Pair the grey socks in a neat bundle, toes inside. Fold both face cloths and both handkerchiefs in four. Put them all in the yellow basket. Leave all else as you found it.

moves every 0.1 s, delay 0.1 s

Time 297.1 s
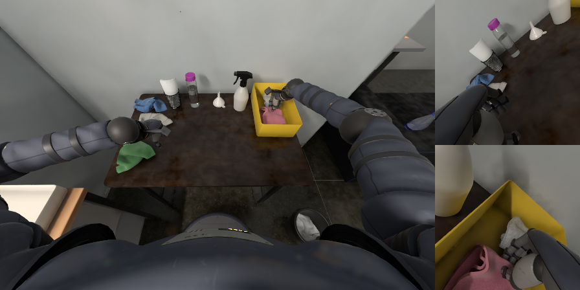C557 R579643405501600493500507600009t513537623i521560625m504561625r487558622l472560610e593569310 L442623338500600501500501400040t515480624i521426625m504426625r487425622l472423609e372565273 E500557

R499486503t503485501i500511500m500510500r500512500l499511500
R500480502t501490500i500505500m500504500l500508500e505487501
R501475500t500497500r500503500l500505500e509483500
R501472497t500501500
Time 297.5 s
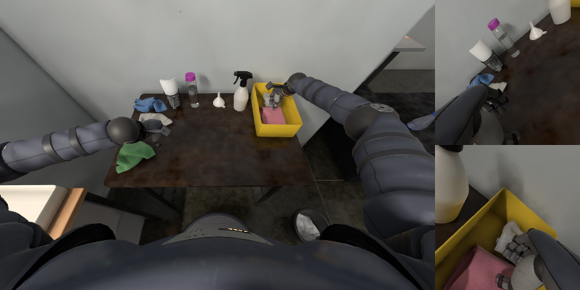C557 R579635406501600493500507600032t515523624i521570625m504570625r487570622l472571610e596564310 L442623338500600501500501400040t515480624i521426625m504426625r487425622l472423609e372565273 E500557

R499470494
R498468491
R497468489
R497472488
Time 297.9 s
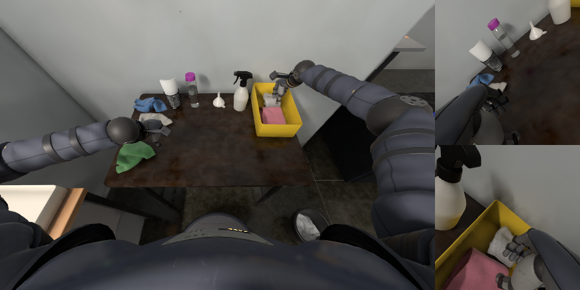C557 R578621403501600493500507600030t515524624i521570625m504569625r487570622l472571610e603557307 L442623338500600500500500400040t515480624i521426625m504426625r487425622l472423609e372565273 E500557

R498484493
hold
R500500500
hold
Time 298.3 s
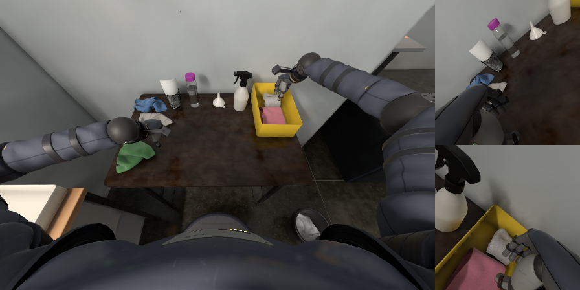C557 R577617401501600493500507600030t515524624i521570625m504569625r487570622l472571610e605555305 L442623338500600501500501400040t515480624i521426625m504426625r487425622l472423609e372565273 E500557

hold
L493498503498499500500
L486496508496499499500
L479495512494498499500
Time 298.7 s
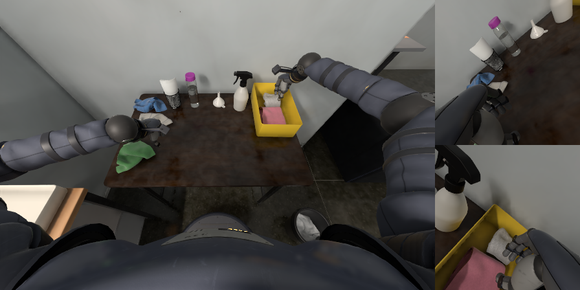C557 R577617401500600493500507600030t515524624i521570625m504569625r487570622l472571610e605555305 L439622339500600498501498400040t515480624i521426625m504426625r487425622l472423609e371564272 E500557

L475495514492497500500
L472496516490497500500
L471498517489497499500
L472499517489497499500
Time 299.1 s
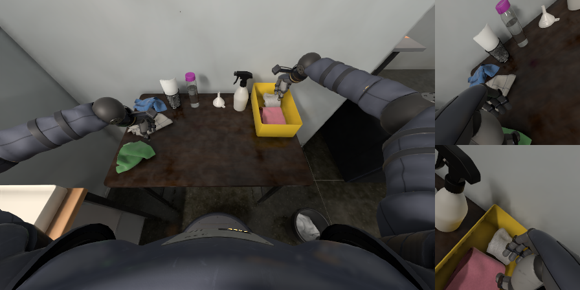C557 R577617401500600493500507600030t515524624i521570625m504569625r487570622l472571610e605555305 L427621345502598483505483402040t515480624i521426625m504426625r487425622l472423609e370561273 E500557

L474500517489497500500
L476502517488496500500
L477505516488496499500e508498516
L478507516488497499500
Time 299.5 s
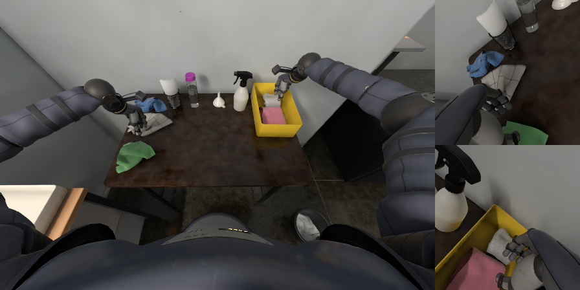C557 R577617401501600493500507600030t515524624i521570625m504569625r487570622l472571610e605555305 L416621352504594465510465407040t515480624i521426625m504426625r487425622l472423609e373561278 E500557

L479510516488497499500
L482513514488497498500
L484513513489497498500
L488511510491498499500
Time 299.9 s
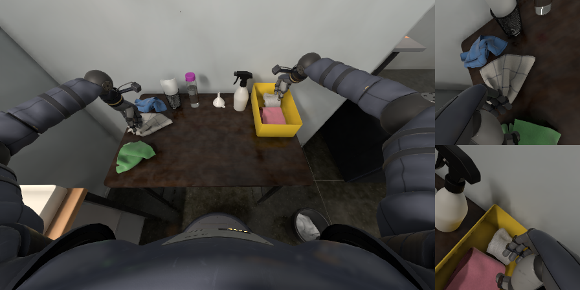C557 R577617401501600493500507600030t515524624i521570625m504569625r487570622l472571610e605555305 L409626357509586450513450415040t515480624i521426625m504426625r487425622l472423609e378562285 E500557

L492508507493498500500
L496504503
L499501501
hold
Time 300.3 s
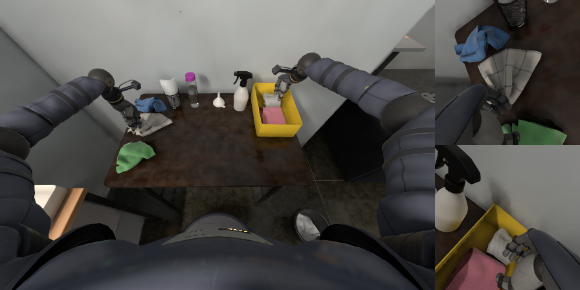C557 R577617401501600493500507600030t515524624i521570625m504569625r487570622l472571610e605555305 L406628360510582443514442420040t515480624i521426625m504426625r487425622l472423609e382564291 E500557

hold
L501502500497504500500
L502504501494508500500
L503506501492511500500
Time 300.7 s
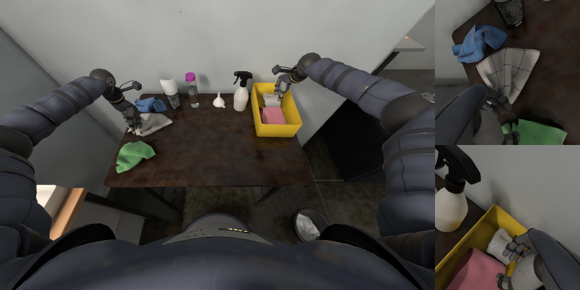C557 R577617401501600493500507600030t515524624i521570625m504569625r487570622l472571610e605555305 L406629360508580440511440421040t515480624i521426625m504426625r487425622l472423609e383564292 E500557

L503508500490513500500t500503500i500497500m500497500r500497500l500497500
L503510500489514500500
L502511499490513501500
L502511498492512501500
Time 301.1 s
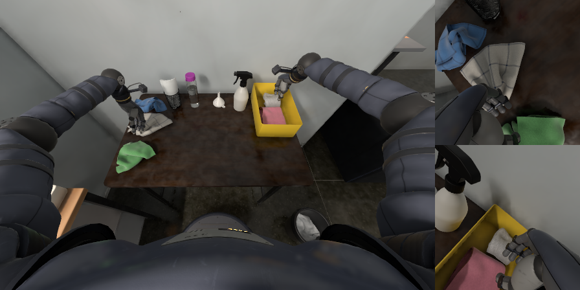C557 R577617401501600493500507600030t515524624i521570625m504569625r487570622l472571610e605555305 L407633359493569428495427432045t514483624i522423625m504423625r487423622l472420609e394567301 E500557

L502511497493510500500
L501511497494507500500
R500500500 L500511496496505500500
L500511495
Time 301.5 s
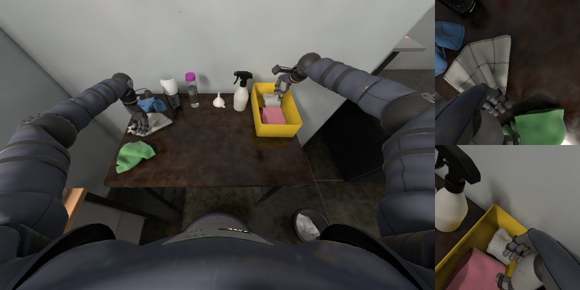C557 R577617401501600493500507600030t515524624i521570625m504569625r487570622l472571610e605555305 L407638358484562423487421440045t514483624i522423625m504423625r487422622l472420609e400569305 E500557

L499512493
L497511491
L497509489
L497505489
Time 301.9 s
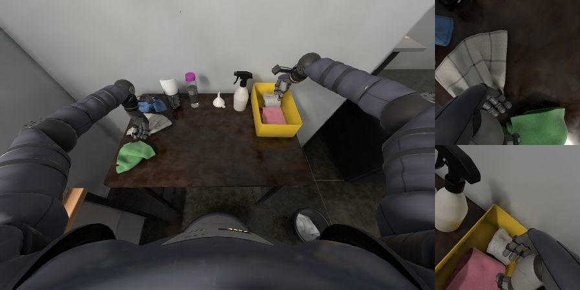C557 R577618401500600493500507600030t515524624i521570625m504569625r487570622l472571610e605555305 L406643354484562423487421440045t514483624i522423625m504423625r487422622l472420609e397572302 E500557

L498502489
L497501489e489497493
L497501490
L498501492
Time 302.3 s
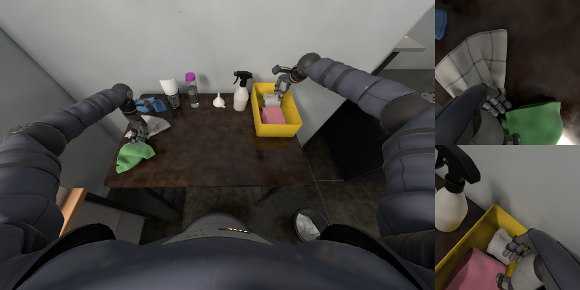C557 R577617401500600493500507600030t515524624i521570625m504569625r487570622l472571610e605555305 L405643350484562423487422439045t514483624i522423625m504424625r487422622l472420609e393571299 E500557

L498501494m500498500
Lm500497500
hold
Lm500497501
Lm500496501
Lt501496500i499503500m500502501r500504500l500504500
Li499504500m500503500l500505500
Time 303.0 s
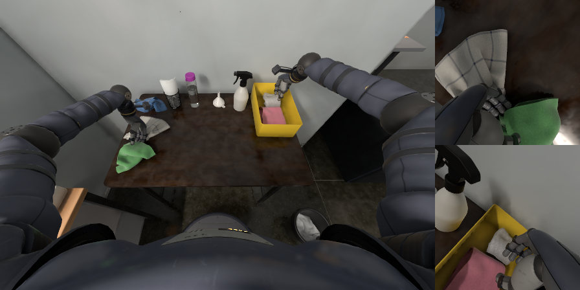C557 R577617401500600493500507600030t515524624i521570625m504569625r487570622l472571610e605555305 L405643348484562423487422439044t515483624i521423625m504424625r487423622l472421609e391571297 E500557

L500502500t500495500i500504500m500505500r500505500l500505500
Lt500496500i500504500m500505500r500505500l500505500
L500501500t500496500i500504500m500504500r500505500l500505500
Lt500497500
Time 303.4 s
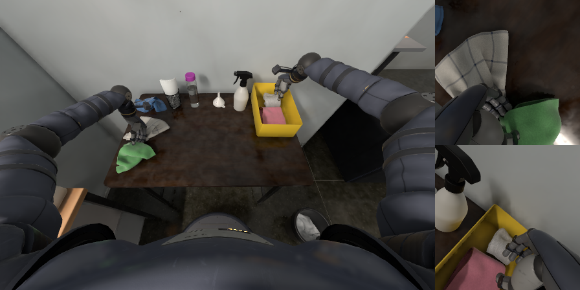C557 R577617401501600493500507600030t515524624i521570625m504569625r487570622l472571610e605555305 L405643348484562423487421440034t515478624i521428625m504430625r487429622l472427609e391571297 E500557

Lt500497500i500504500m500505500r500505500l500505500
Lt500496500r500505500l500505500
L501500501t500493500i500507500m500505500r500505500l500505500
Lt500491500i500509500m500505500r500505500l500505500
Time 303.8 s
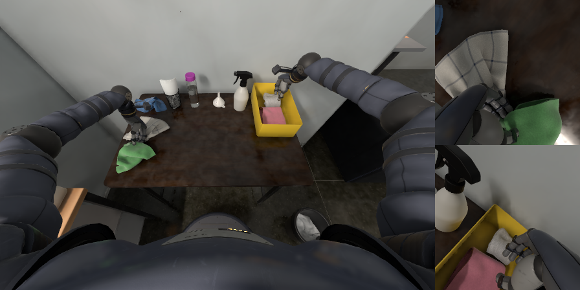C557 R577617401501600493500507600030t515524624i521570625m504569625r487570622l472571610e605555305 L405644348484562423487421440025t515474624i521432625m504435625r487435622l472433609e391571298 E500557

L500501501t500496500i500504500m500505500r500505500l500505500
Lt500496500i500504500m500505500r500505500l500505500
Lt500496500i500504500m500505500r500505500l501505500
Lm500505500r500505500l501505500
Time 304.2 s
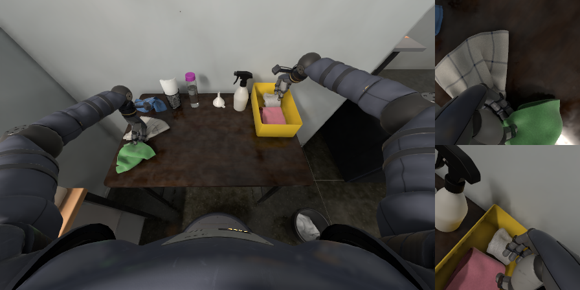C557 R577617401501600493500507600030t515524624i521570625m504569625r487570622l472571610e605555305 L405644349484562423487421440011t515467624i521440625m504441625r487441622l472440609e392571298 E500557

Lt500495500i500505500m500505500r500505500l500505500
Lt500495500i500505500m500505500r500506500l500505500
L500500500t500495500i500506500m500506500r500506500l500505500
Lt500494500i500507500m500506500r500506500l500505500
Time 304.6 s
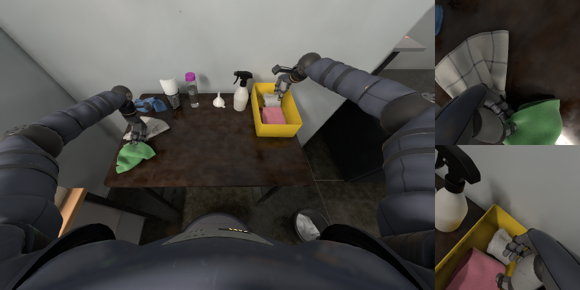C557 R577617401501600493500507600030t515524624i521570625m504569625r487570622l472571610e605555305 L405644349484562423487421440004t515464625i521444626m504446626r487448622l472446609e392571298 E500557

Lt500492499i500508499m500507499r500505500l500505500
Lt500495499i500509498
Lt501487496m501505497
Lt502480494i499510497m501507497
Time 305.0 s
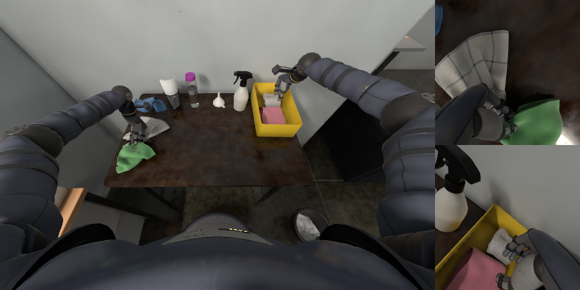C557 R577617401501600493500507600030t515524624i521570625m504569625r487570622l472571610e605555305 L405644349484562423487421440002t515465626i522448626m504449627r487453622l472451609e392571298 E500557

Lt502475492i498512496m501508496
hold
Rt500498500i500502500m500502500r500502500l500502500
R499498498 L500496500501500501500
R498495496501499500500 L501491499
R497492493502498500500 L502486498502500501500
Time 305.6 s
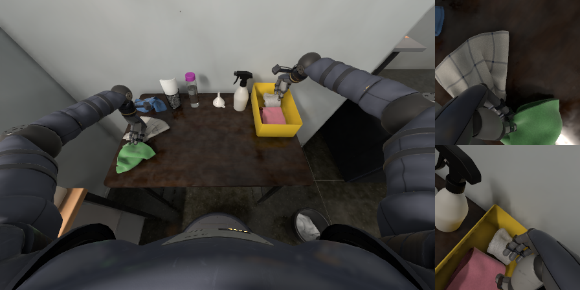C557 R577616400501600494500506600034t515523624i521571625m504571625r487572622l472573610e606555304 L405642348483562424487422439001t514464626i521447626m504448627r487453622l472451609e391570297 E500557

R495491491502498501500 L502482498503500501500
R495491491502498501500e510493492 L503479498504501501500
R494491491503498500500 L504477498505502501500
R494491491503499500500 L506475499505502501500
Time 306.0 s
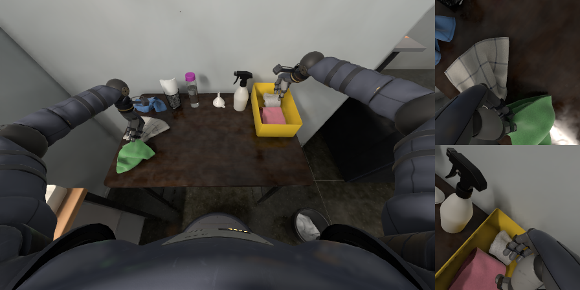C557 R574612396500600498497502600034t515523624i521572625m504571625r487572622l472573610e611552301 L407633348481567428488426434001t514464626i521447626m504448627r487453622l472451609e386566294 E500557

R494492490502499501500 L507474498505502501500
R496494491502498501500 L507473499505503501500
R495494491502498500500 L509472499506504501500
R495495491502499500500 L512470499507506502500e494485497
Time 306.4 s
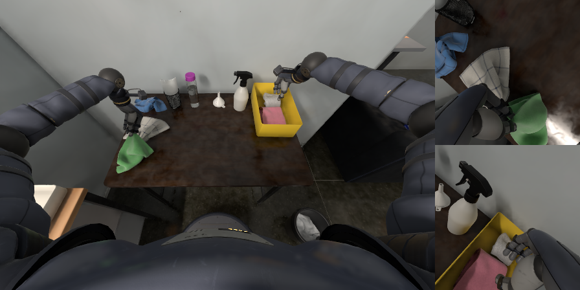C557 R572609392500600501494499600034t515523624i521572625m504571625r487572622l472573610e614551298 L410622348476572435486432429001t514464626i521447626m504448627r487453622l472451609e382561291 E500557

R495495492503499500500 L514468500507507502500
R496495492503500500500 L516466500507508503500
R496496492502500501500 L519466500508510504500
R495497492502499501500 L521466500508511504500
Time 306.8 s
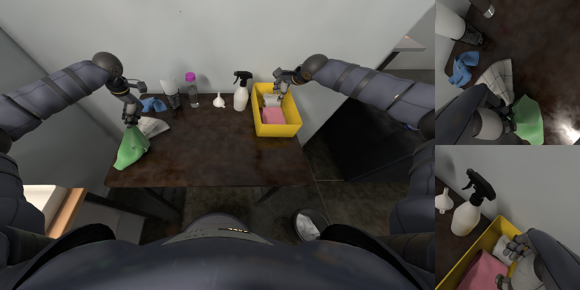C557 R570608389500600505494495600034t515523624i521572625m504571625r487572622l472573610e616551296 L416609348467577446480439424001t514464626i521447626m504448628r487453622l472451609e381557291 E500557

R495497491502499500500 L521467499508511503500
R495497491502499500500 L521469499508511503500
R495497492 L521471500508512503500
R495497492501499500500 L520473500508511503500
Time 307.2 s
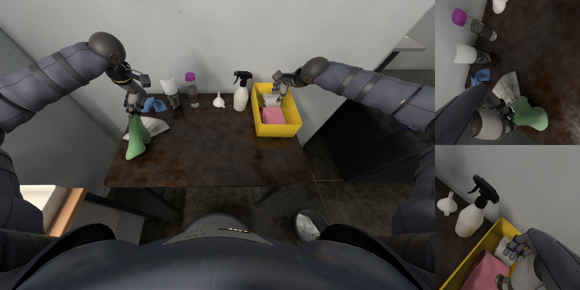C557 R568606386499600508492492599034t515523624i521572625m504571625r487572622l472573610e619551294 L424595349455581464470448421001t514463626i521447626m504448628r487453622l472451609e381552292 E500557

R494497492 L518477501507510503500
R493498491499498502500 L518479501506511503500e504489506
R494498491498497503500 L517481501506511502500
R494498490498497504500 L517481501506511501500
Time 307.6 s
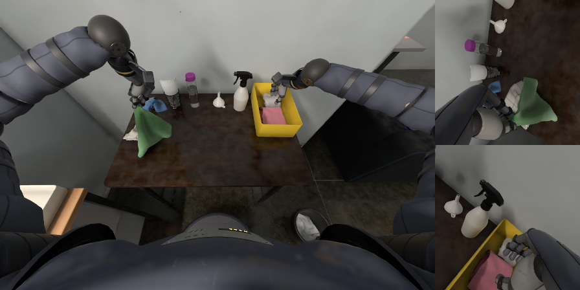C557 R565606381497600508490492599034t515523624i521572625m504571625r487572622l472573610e621551291 L433584350446582483457455422001t514463626i521447627m503448628r487453622l472451609e384547295 E500557

R493498490498497506500 L517482502506512501500
R493498491497496508500 L517482502505513501500
R494498491496495510500 L517483502505513500500
R494498490495495511500 L517483503505513500500
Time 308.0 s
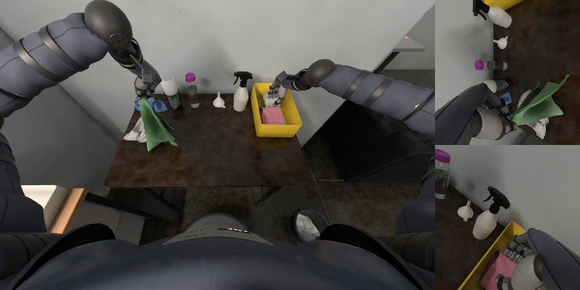C557 R561605377485599503484495599034t515523624i521572625m504571625r487572622l472573610e623551289 L441576351443582501443461428001t514463626i521446627m503448628r487453622l472451609e386545297 E500557

R493499490495495511500 L516484503504513500500
R492498491495495512500 L516485503504513500500
R492498491495495513500 L515486504504513500500
R492499491495495513500 L515487504504514499500
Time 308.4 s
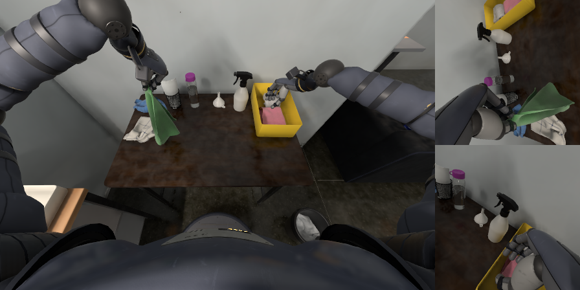C557 R558604373469595495478499598034t515523624i521572625m504571625r487572622l472573610e624552287 L447570353444582516431465437001t515463626i521446627m503448628r487453622l472451609e388543299 E500557

R492500492496496513500 L515488504504514499500t502478492
R492500492496496513500 L515490503504514500500
R492500492495496513500e502506496 L514491503503514500500
R492500493496497513500 L513492503502513499500e502496501
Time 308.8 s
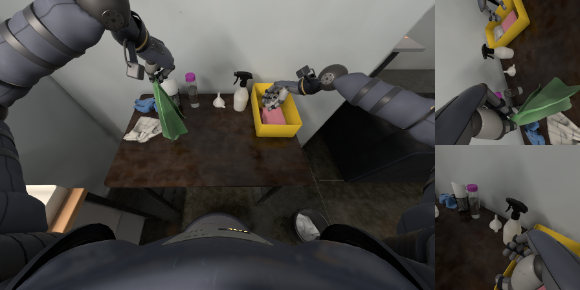C557 R553603369452587486472500596034t515523624i521572625m504571625r487572622l472573610e625556285 L454565356450580532418469452000t515462626i521446627m503448628r487453622l472451609e389542300 E500557

R491500494497498512500 L513493503502513499500
R491500494497499511500 L512494503503513500500
R490501495497500510500 L511496503502513500500
R490502495497501510500 L511497502502513499500
